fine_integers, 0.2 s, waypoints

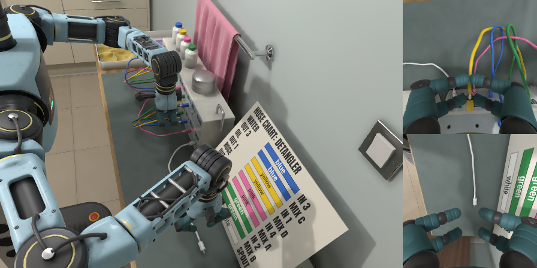R 417 -384 910, 0 0 -100, 100 0 0, 24, tips 19 -20 109, 19 20 109, -19 20 109, -19 -20 109. L 435 -2 902, 0 0 -100, 10 99 0, 0, tips 19 6 110, 19 -8 109, -19 -12 109, -19 12 108. Base. Camera 224 -723 1590, 31 65 -69, 93 -34 10
41660,-38371,91031,22218,22196,11,2404,1855,-1998,10898,1857,2026,10934,-1857,2026,10891,-1857,-2028,10932,43520,-151,90223,1646,31333,-16,0,1857,639,10975,1857,-791,10938,-1857,-1215,10851,-1857,1233,10847,0,0,0

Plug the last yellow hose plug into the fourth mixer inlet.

41649,-38365,91045,22212,22190,-3,2402,1856,-2037,10897,1857,2083,10880,-1857,2063,10882,-1857,-2091,10856,44755,508,89911,827,31377,5,0,1857,89,10579,1857,-3,10406,-1857,-589,10409,-1857,638,10426,3,1,1
